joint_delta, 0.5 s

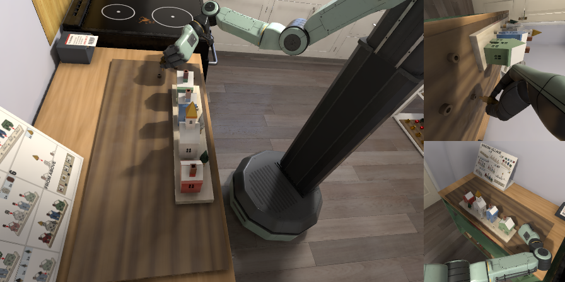R joints 60 30 59 60 -77 -149, 574 -470 87, 70 -37 -61, 47 88 0, 12, tips 19 32 149, 21 73 150, 8 54 75, -13 51 68. Torso joints 755. Base. Camera 915 322 695, -41 -47 -78, -86 49 15

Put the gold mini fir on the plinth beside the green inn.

R545424642489413519488t500508498i501492498m500500500r500500500 B500500500
